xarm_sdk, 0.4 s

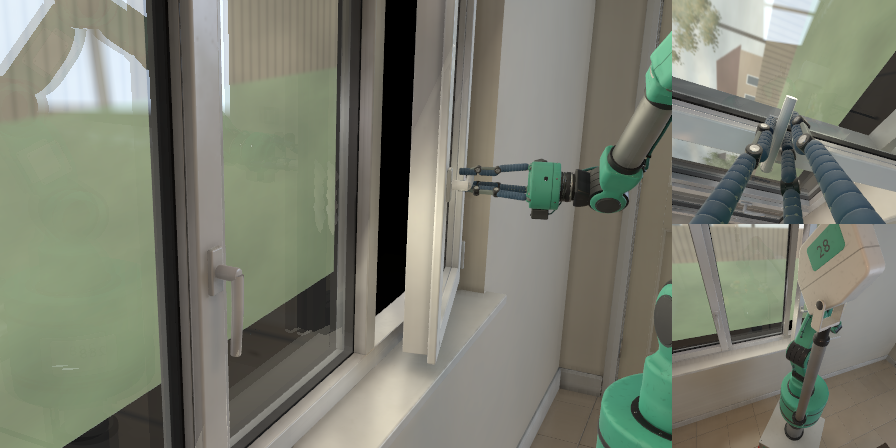R 182 -571 1362, 85 -53 -1, -46 -74 -49, 26. Camera 1000 962 1752, -31 -91 -28, -95 32 2
arm.set_servo_cartesian([181.7, -571.0, 1361.9, -91.1, -60.5, -121.0])
arm.set_gripper_position(172)

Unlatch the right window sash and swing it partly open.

arm.set_servo_cartesian([141.6, -553.1, 1363.6, -89.6, -61.5, -116.9])
arm.set_gripper_position(0)
